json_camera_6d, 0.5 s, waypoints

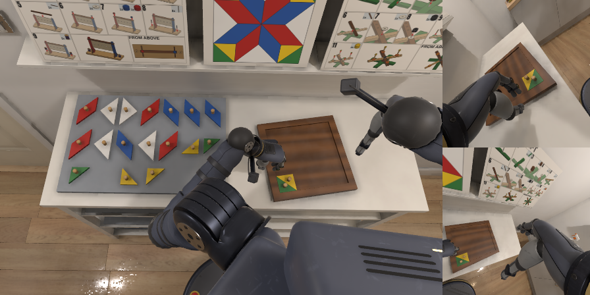R 322 -35 676, -3 41 91, 65 -69 33, 96, tips 15 -12 123, 21 106 124, 4 106 125, -13 107 122, -28 104 102. L 155 63 1053, -2 41 91, -99 12 -8, 22, tips 15 -28 124, 23 -66 126, 7 -65 125, -10 -40 66, -21 -39 59. Base. Camera 1057, 3 -41 -91
{"right": {"position": [0.322, -0.035, 0.676], "rotation": [-0.761, -0.599, 0.250, 0.648, -0.685, 0.332], "gripper": 0.096, "thumb": [0.015, -0.012, 0.123], "index": [0.021, 0.106, 0.124], "middle": [0.004, 0.106, 0.125], "ring": [-0.013, 0.107, 0.122], "little": [-0.028, 0.104, 0.102]}, "left": {"position": [0.155, 0.063, 1.053], "rotation": [0.138, 0.903, -0.406, -0.990, 0.117, -0.077], "gripper": 0.022, "thumb": [0.015, -0.028, 0.124], "index": [0.023, -0.066, 0.126], "middle": [0.007, -0.065, 0.125], "ring": [-0.010, -0.040, 0.066], "little": [-0.021, -0.039, 0.059]}, "base": [0.000, 0.000, 0.000]}

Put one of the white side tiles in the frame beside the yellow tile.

{"right": {"position": [0.322, -0.035, 0.676], "rotation": [-0.761, -0.599, 0.250, 0.648, -0.685, 0.332], "gripper": 0.096, "thumb": [0.015, -0.012, 0.123], "index": [0.021, 0.106, 0.124], "middle": [0.004, 0.106, 0.125], "ring": [-0.013, 0.107, 0.122], "little": [-0.028, 0.104, 0.102]}, "left": {"position": [-0.023, -0.007, 1.081], "rotation": [0.554, 0.765, -0.329, -0.832, 0.493, -0.253], "gripper": 0.022, "thumb": [0.015, -0.028, 0.124], "index": [0.023, -0.066, 0.126], "middle": [0.007, -0.065, 0.125], "ring": [-0.010, -0.041, 0.066], "little": [-0.022, -0.039, 0.059]}, "base": [0.000, 0.000, 0.000]}
